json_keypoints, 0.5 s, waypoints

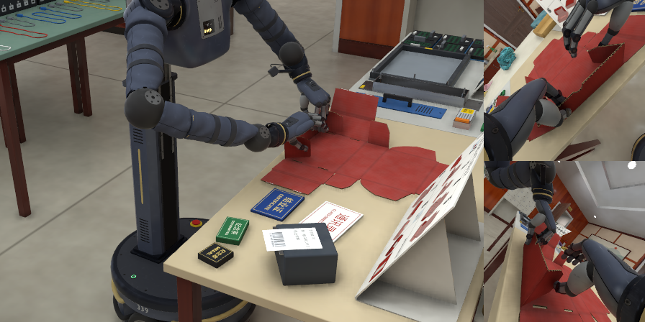R 472 -41 868, 28 65 -70, 20 68 71, 51, tips 13 13 124, 21 79 126, 4 80 125, -12 80 121, -28 82 110. L 419 89 844, 1 0 -100, -97 25 -1, 0, tips 16 -40 123, 20 -53 126, 5 -50 123, -13 -46 121, -28 -49 110. Base. Camera 1098 -1535 1624, -44 77 -46, 87 50 1
{"right": {"points": [438.1, -119.4, 952.9, 464.7, -65.2, 843.2, 478.8, -17.0, 893.5], "thumb": [13.4, 13.4, 124.5], "index": [21.2, 79.4, 125.6], "middle": [3.9, 79.6, 125.3], "ring": [-12.1, 79.7, 121.1], "little": [-28.0, 82.2, 109.6]}, "left": {"points": [418.1, 89.0, 963.5, 409.6, 91.0, 843.4, 429.0, 86.1, 843.6], "thumb": [15.6, -39.6, 123.0], "index": [20.3, -52.6, 125.7], "middle": [5.2, -50.0, 123.3], "ring": [-12.5, -46.3, 121.4], "little": [-27.9, -48.9, 109.6]}, "base": [0.0, 0.0, 0.000]}

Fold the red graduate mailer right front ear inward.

{"right": {"points": [413.6, -88.5, 952.6, 440.4, -33.8, 843.5, 454.3, 13.5, 893.0], "thumb": [14.3, 14.4, 124.4], "index": [21.2, 79.8, 125.5], "middle": [3.8, 78.9, 125.5], "ring": [-12.7, 78.9, 121.2], "little": [-28.0, 82.4, 109.6]}, "left": {"points": [418.2, 88.0, 957.9, 408.0, 90.3, 837.9, 428.0, 85.2, 837.9], "thumb": [19.5, -69.3, 106.7], "index": [19.3, -29.5, 114.1], "middle": [5.1, -43.7, 120.2], "ring": [-11.4, -42.0, 119.2], "little": [-27.8, -48.8, 109.5]}, "base": [0.0, 0.0, 0.001]}
